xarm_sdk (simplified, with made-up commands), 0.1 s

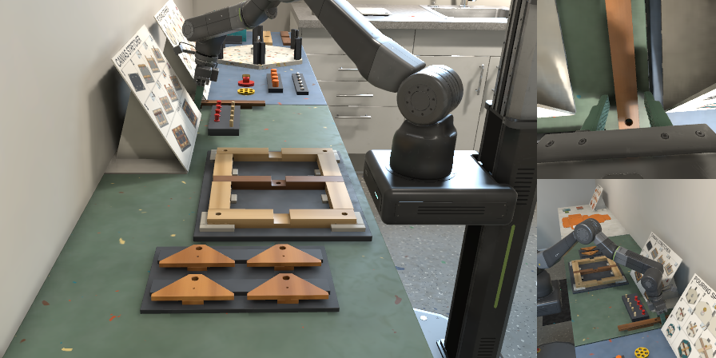R 629 -471 869, 21 0 -98, 1 -100 0, 50. Base. Camera 468 1238 1396, -3 -91 -42, -100 3 2
arm.set_servo_cartesian([628.5, -471.0, 869.4, 179.8, -12.2, 0.4])
arm.set_gripper_position(390)
base.move(0.0, 0.0, 0.0)

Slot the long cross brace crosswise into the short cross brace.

arm.set_servo_cartesian([629.0, -470.9, 868.8, 179.8, -12.1, 0.4])
arm.set_gripper_position(81)
base.move(0.0, 0.2, 0.0)
